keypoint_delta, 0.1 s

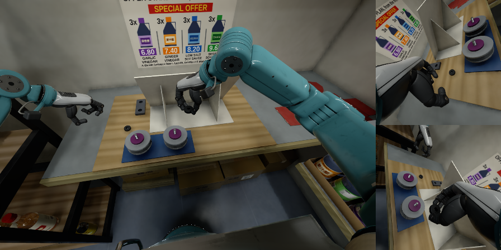R 2 306 342, 0 100 -1, -76 1 65, 24, tips 15 25 124, 24 65 125, 6 65 125. L -370 383 365, 0 100 0, -65 0 -76, 18, tips 17 -23 107, 17 -70 108, 6 -43 74. Base. Camera 526, 0 75 66, 100 0 0

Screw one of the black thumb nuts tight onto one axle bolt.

R477534498489501511511500492t501513497i498491497m500495498 L500500500t499501500i500499500m500500500 B500500500
